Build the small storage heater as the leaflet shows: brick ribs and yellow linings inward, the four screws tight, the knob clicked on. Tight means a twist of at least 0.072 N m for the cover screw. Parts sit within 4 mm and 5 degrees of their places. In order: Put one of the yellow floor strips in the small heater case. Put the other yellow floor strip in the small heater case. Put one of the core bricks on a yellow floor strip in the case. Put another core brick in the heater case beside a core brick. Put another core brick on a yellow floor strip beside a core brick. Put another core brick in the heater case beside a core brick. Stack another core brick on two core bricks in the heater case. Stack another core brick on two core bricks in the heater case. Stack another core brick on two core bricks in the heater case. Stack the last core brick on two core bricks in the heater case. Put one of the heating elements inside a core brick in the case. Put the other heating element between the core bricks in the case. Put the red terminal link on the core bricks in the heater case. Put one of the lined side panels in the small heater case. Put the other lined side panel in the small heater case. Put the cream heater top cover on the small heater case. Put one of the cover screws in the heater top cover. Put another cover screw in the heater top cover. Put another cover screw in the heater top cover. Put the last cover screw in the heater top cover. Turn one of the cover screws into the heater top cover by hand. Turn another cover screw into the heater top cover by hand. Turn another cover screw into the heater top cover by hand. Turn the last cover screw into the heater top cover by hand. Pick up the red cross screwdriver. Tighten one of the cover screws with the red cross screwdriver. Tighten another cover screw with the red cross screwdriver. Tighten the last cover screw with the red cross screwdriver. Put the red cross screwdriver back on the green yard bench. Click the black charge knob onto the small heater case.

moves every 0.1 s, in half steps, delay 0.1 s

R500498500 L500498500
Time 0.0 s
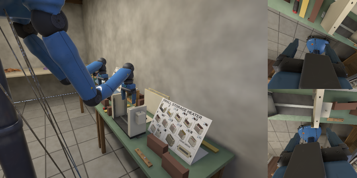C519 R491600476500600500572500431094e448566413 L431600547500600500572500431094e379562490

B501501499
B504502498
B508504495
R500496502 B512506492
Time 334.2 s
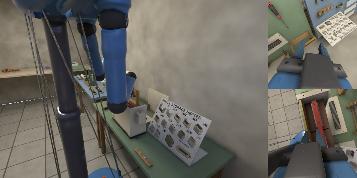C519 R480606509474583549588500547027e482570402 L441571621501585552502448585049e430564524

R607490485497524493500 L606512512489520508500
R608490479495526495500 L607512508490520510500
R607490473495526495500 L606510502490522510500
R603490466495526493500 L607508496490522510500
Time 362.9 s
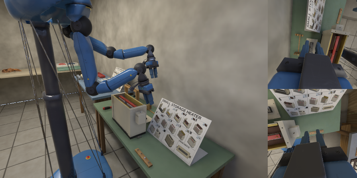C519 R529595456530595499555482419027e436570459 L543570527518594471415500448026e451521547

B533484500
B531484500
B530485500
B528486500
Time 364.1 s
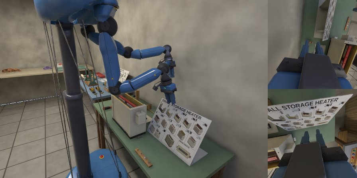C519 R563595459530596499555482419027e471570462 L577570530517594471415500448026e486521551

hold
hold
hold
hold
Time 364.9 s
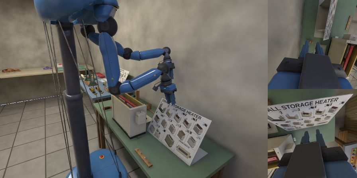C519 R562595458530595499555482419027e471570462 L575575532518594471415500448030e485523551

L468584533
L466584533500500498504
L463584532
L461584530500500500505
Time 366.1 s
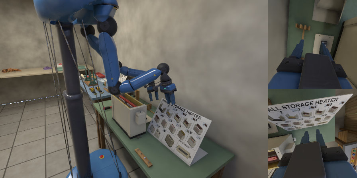C519 R562595459530595499555482419027e471570462 L546632551518594470415499447059e461551560

L432568519
L430566518500498500505
L428564516
L425562514502498500504
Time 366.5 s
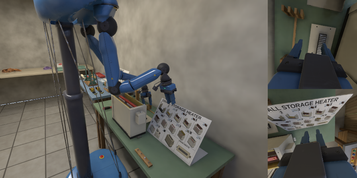C519 R562595459530595499555482419027e471570462 L531648556518594470416499446068e450558561

L425560512
L427556510502498500500
L440540507
L460524504
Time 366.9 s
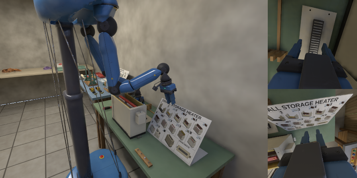C519 R562595459530595499555482419027e471570462 L514662558518594471416499445072e438564561

L482510501
L494500501500500500505
hold
hold
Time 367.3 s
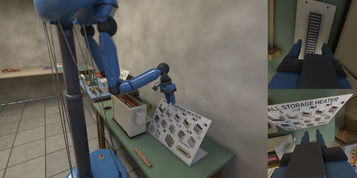C519 R562595459530595499555482419027e471570462 L511665559519594471416500445072e434565561

hold
L500496498500500500497
hold
hold
hold
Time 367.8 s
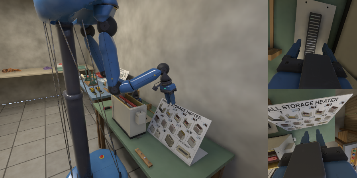C519 R562595459530595499555482419027e471570462 L511665559519594471416500445075e434565561

hold
hold
L504502499
L508512498502498500500
L508520498
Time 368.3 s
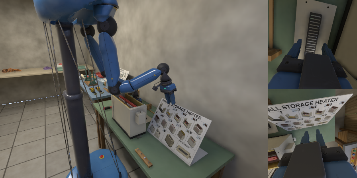C519 R562595459530595499555482419027e471570462 L511666559519594471416500445074e435565561

L504526497
L502520500
L500510500
hold
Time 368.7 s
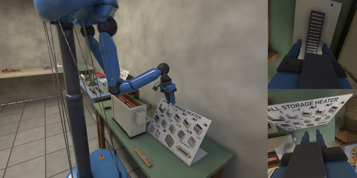C519 R562595459530595499555482419027e471570462 L512671558519594472417500444074e443562562

L500496500
L498496500500500502460
L500496500500500502460
L500496500500500500460
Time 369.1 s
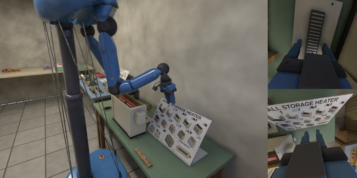C519 R562595459530595499555482419027e471570462 L512672558518594472417500444074e444561562

hold
hold
L500496500500500500460
L500496500500500500460
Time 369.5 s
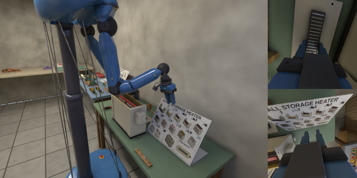C519 R562595459530595499555482419027e471570462 L512672558519594472417500444044e444561562

L500496500500500500490
L500494500500500500490
L500488500500500500490
L500478500
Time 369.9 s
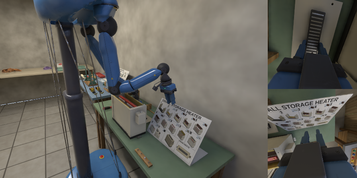C519 R562595459530595499555482419027e471570462 L512672558519594472417500444044e444561562

L500464500
L500454500
L500452500
L500462500
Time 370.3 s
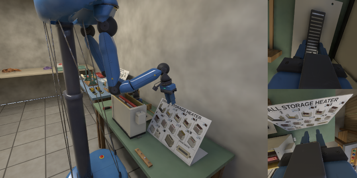C519 R562595459530595499555482419027e471570462 L512665558518594472417500444044e437564561

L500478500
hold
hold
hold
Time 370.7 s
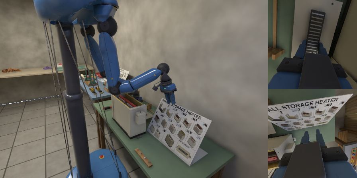C519 R562595459530595499555482419027e471570462 L512662558519594472417500444044e434566560

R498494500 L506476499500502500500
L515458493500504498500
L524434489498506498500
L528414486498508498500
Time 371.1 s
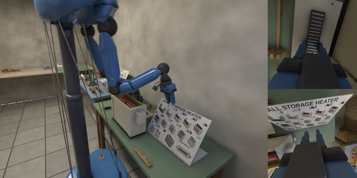C519 R562595459530595498555482419027e471570462 L514656557519594471416500446044e433566560

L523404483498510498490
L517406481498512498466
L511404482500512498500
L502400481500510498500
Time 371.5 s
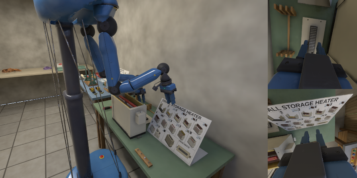C519 R562595459530595499555482419027e471570462 L520636554518593468412501453033e432566559

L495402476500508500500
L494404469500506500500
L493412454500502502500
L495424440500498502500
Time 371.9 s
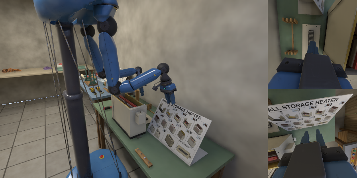C519 R562595459530595499555482419027e471570462 L519615548518593468410502457000e430567557

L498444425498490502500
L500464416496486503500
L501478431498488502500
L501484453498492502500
